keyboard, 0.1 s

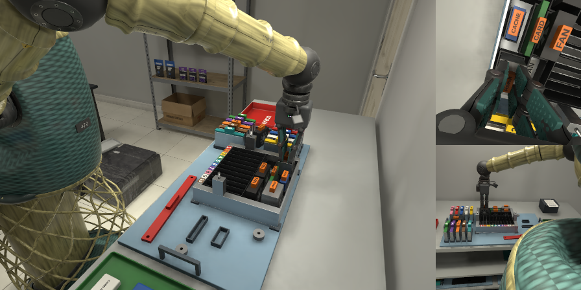R 186 389 616, 0 100 -1, -90 0 43, 12. Base. Camera 1372, 0 51 86, 100 1 0

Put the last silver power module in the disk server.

> f1 z14
